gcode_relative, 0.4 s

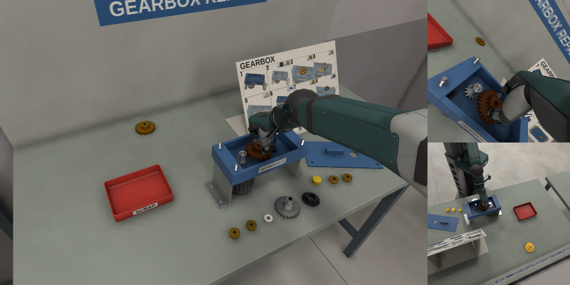R 512 -388 153, -5 -8 -100, 83 -56 0, 17, tips 15 25 124, 15 69 125, 6 44 63. Base. Camera 363 178 699, 33 -64 -69, -88 -48 3

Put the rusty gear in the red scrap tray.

G91 G1 X12.2 Y9.5 Z44.6 A0.0 B0.0 C1.3 S1.9
